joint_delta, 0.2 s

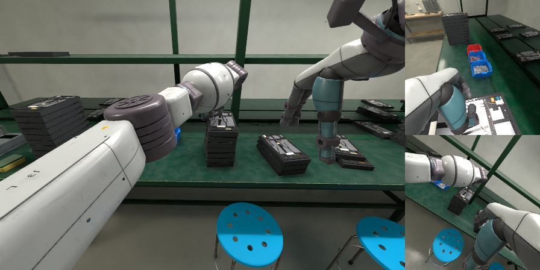R joints 118 52 -40 134 78 -115 67, 567 -197 355, 0 0 -100, 100 0 0, 119, tips 21 -13 152, 30 130 154, 6 130 155. L joints 129 -6 -81 31 53 -98 139, 1044 -30 197, 41 -19 -89, 10 -96 25, 4, tips 24 -40 133, 27 -76 135, 9 -54 93. Torso joints 279. Camera 269 2 507, 88 2 -47, 2 -100 0

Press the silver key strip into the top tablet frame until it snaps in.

R500500500499500500499500 L498498500498499502500501t500500499i500500500m499500500
